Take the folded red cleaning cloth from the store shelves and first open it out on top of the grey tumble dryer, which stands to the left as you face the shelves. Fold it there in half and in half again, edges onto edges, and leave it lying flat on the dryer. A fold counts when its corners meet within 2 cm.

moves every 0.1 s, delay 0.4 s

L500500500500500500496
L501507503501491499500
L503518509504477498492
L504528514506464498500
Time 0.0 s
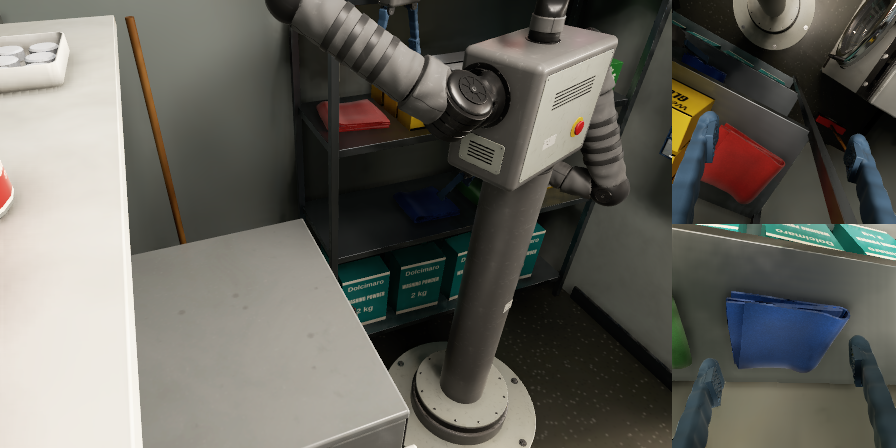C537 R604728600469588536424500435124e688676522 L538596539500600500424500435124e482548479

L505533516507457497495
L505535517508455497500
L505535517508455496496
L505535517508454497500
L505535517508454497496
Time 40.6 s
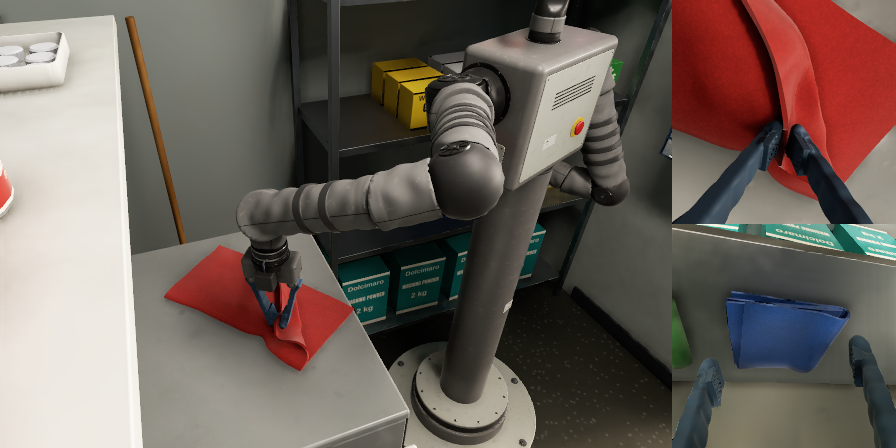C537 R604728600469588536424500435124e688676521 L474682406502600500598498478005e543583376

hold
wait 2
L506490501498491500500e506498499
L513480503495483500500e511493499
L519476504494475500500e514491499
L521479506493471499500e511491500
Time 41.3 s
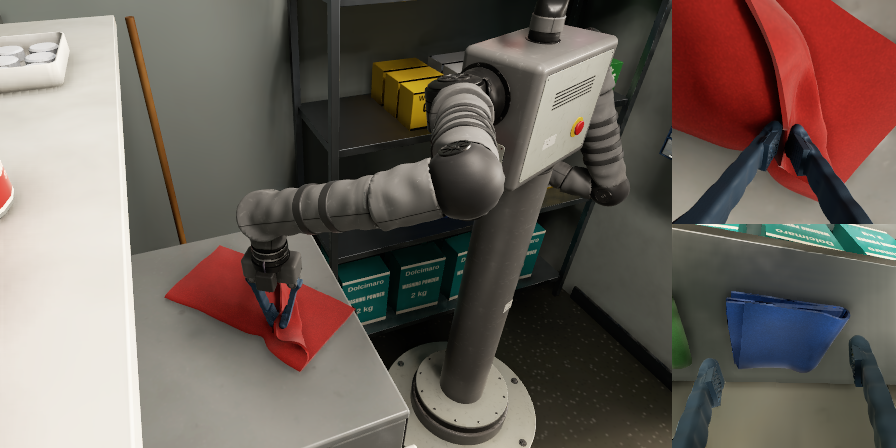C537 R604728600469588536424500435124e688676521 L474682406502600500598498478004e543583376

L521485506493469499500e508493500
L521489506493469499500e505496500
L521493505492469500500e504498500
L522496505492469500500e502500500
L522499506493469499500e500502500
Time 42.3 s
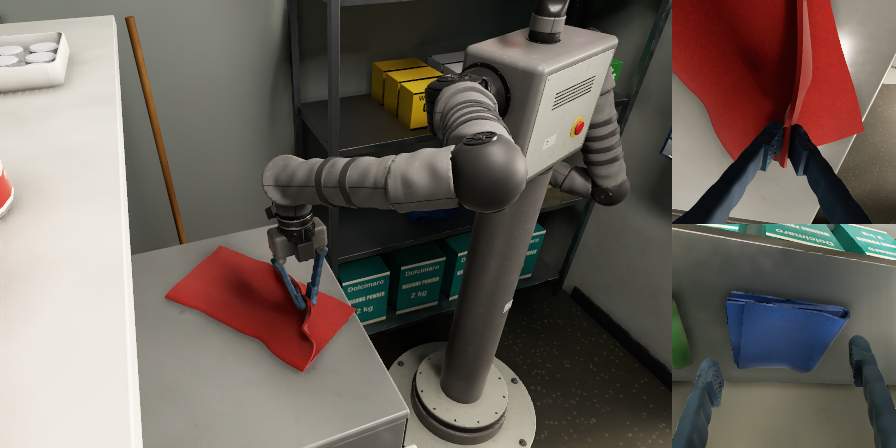C537 R604728600469588536424500435124e688676521 L488673409508599486590499545004e549579376

L515519504495480499500
hold
hold
hold
hold
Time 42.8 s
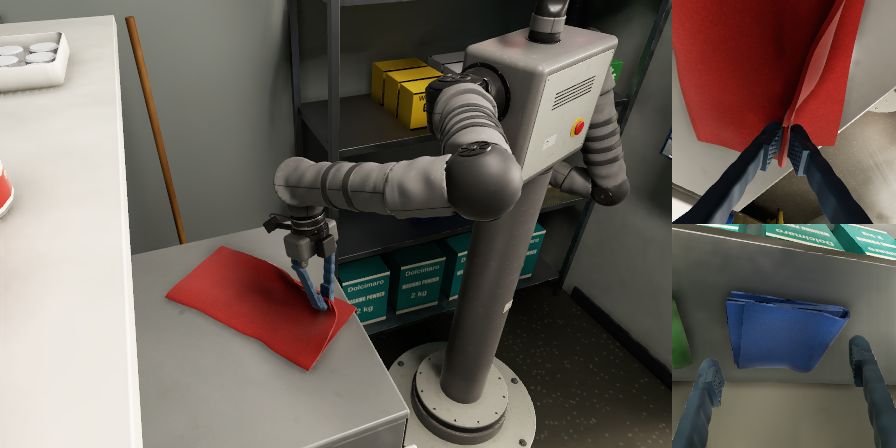C537 R604728600469588536424500435124e688676521 L497677412515597481563505578004e548583376

hold
hold
hold
hold
hold
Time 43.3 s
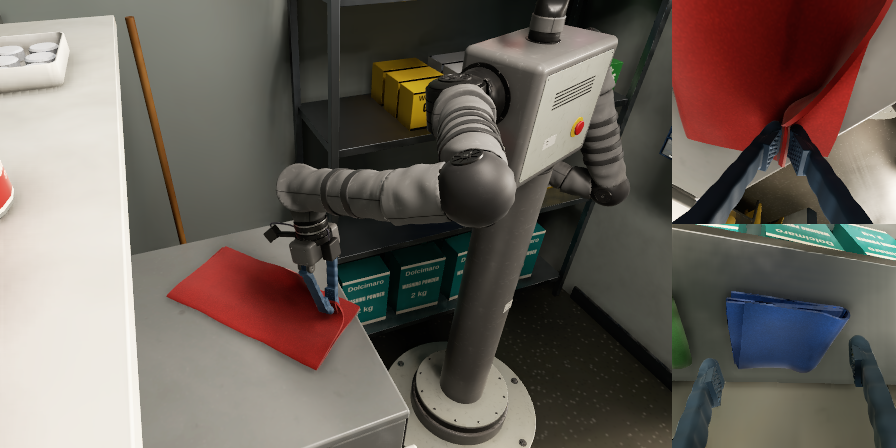C537 R604728600469588536424500435124e688676521 L499680413517597480555507583004e547585376

hold
hold
hold
hold
hold
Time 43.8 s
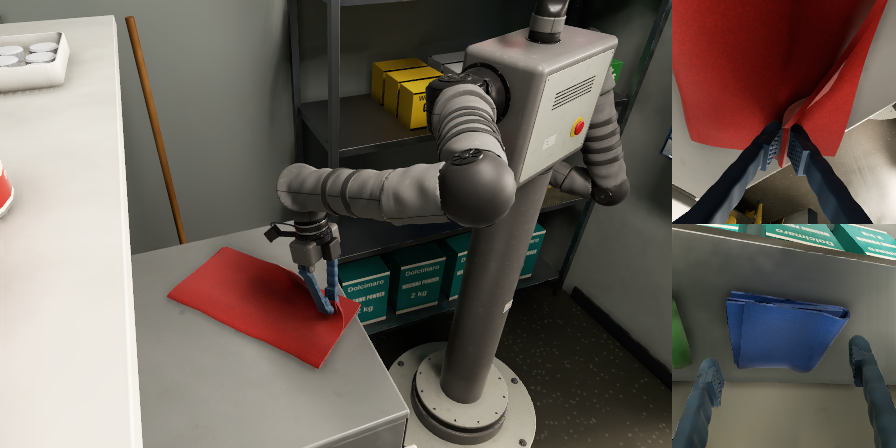C537 R604728600469588536424500435124e688676521 L499680413517597481555507583004e547585376

hold
hold
hold
hold
hold
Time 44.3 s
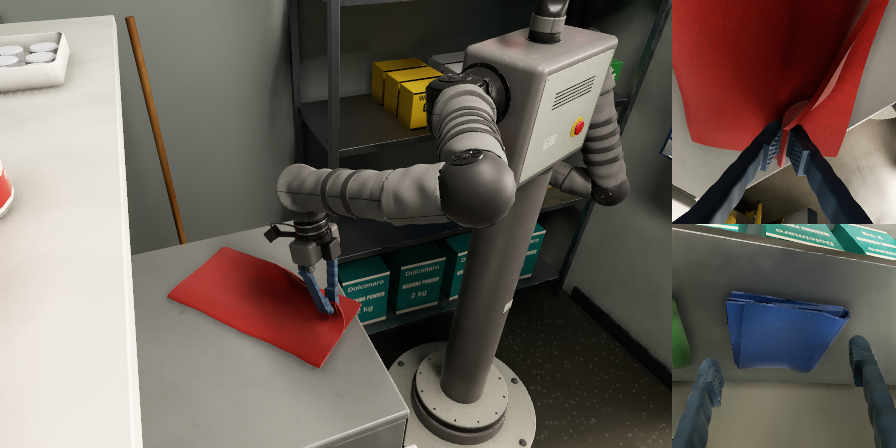C537 R604728600469588536424500435124e688676521 L499680413517597481555507583004e547585376

hold
hold
hold
hold
hold
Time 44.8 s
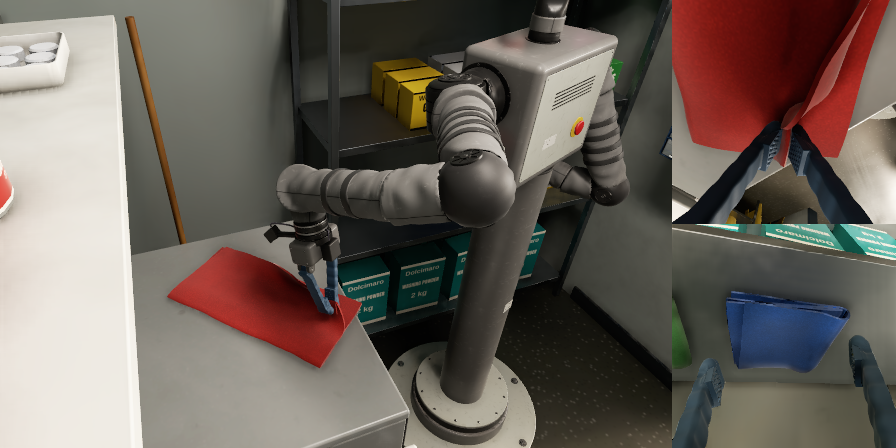C537 R604728600469588536424500435124e688676521 L499680412517597481555507583004e547585375

hold
hold
hold
hold
hold
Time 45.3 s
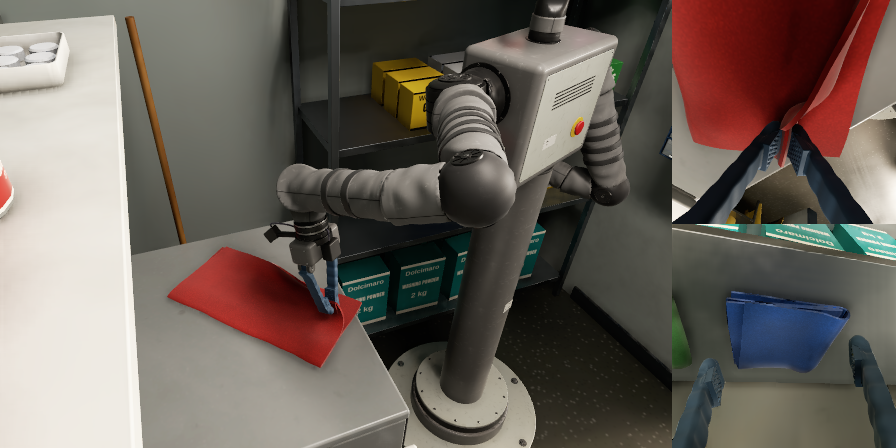C537 R604728600469588536424500435124e688676521 L499680412517597480555507583004e547585376

hold
hold
hold
hold
hold
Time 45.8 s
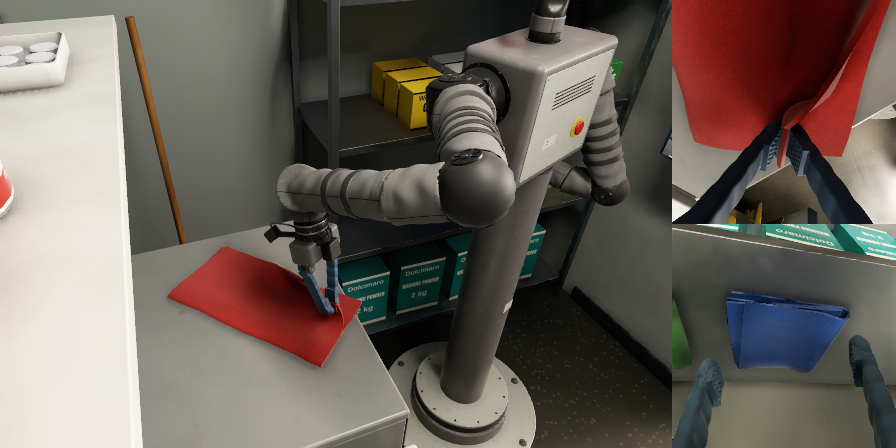C537 R604728600469588536424500435124e688676521 L499680412517597480555507583004e547585376

hold
hold
hold
hold
hold
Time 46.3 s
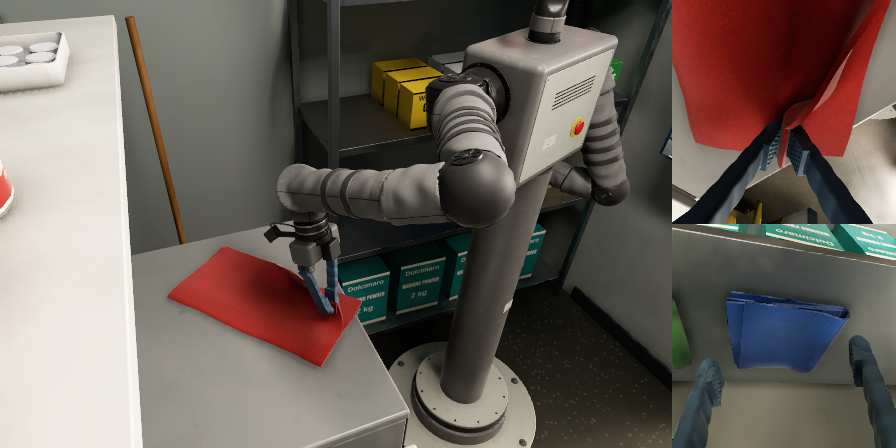C537 R604728600469588536424500435124e688676521 L499680412517597480555507583004e547585376

L500500499500500501500
hold
hold
hold
hold
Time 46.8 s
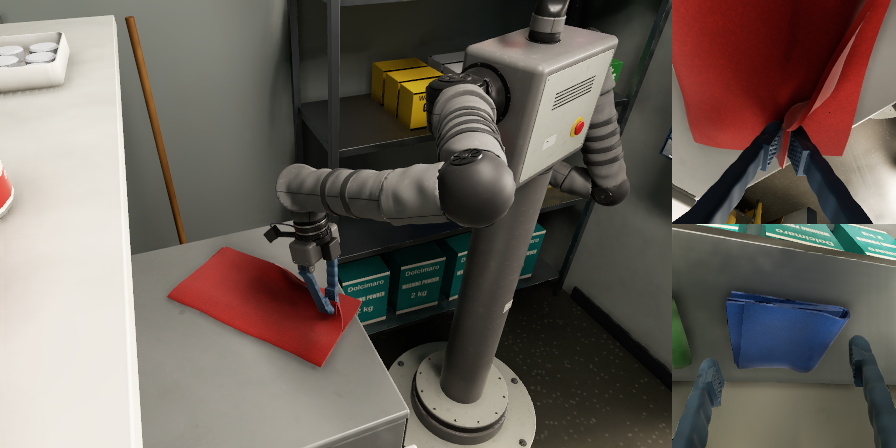C537 R604728600469588536424500435124e688676521 L499680412517596480555507583004e547585376

hold
hold
L499500500
hold
hold
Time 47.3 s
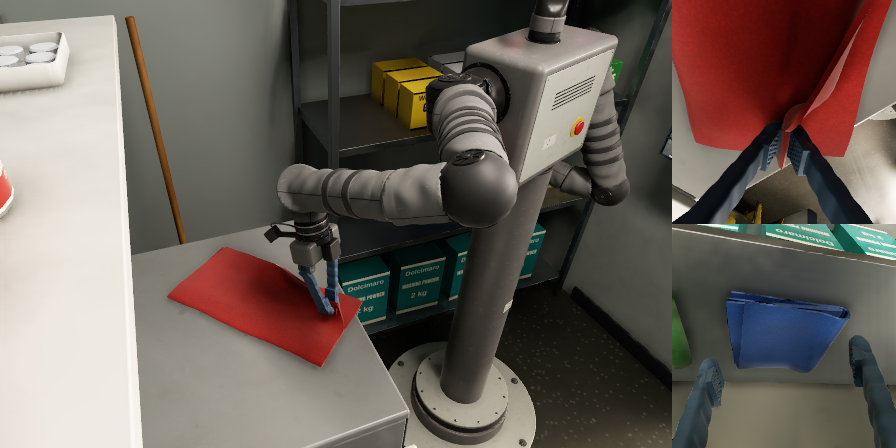C537 R604728600469588536424500435124e688676521 L499680412517597481555507583004e547585375

hold
hold
hold
hold
hold
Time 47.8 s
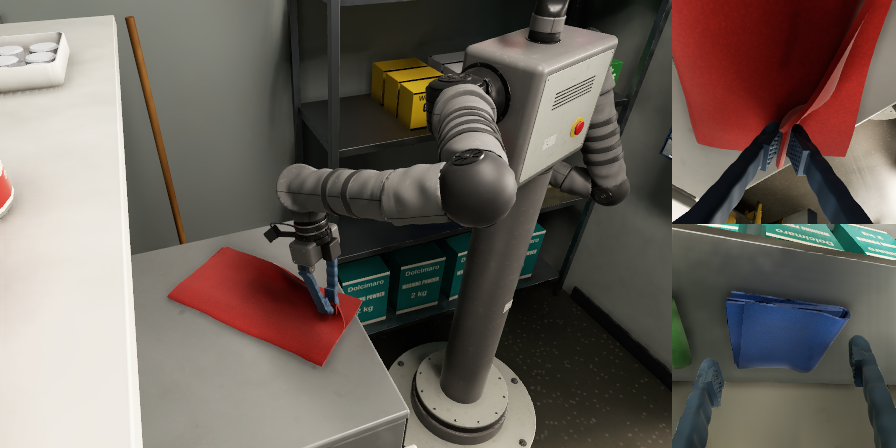C537 R604728600469588536424500435124e688676521 L499680412517597480555507583004e547585375

hold
hold
hold
hold
hold
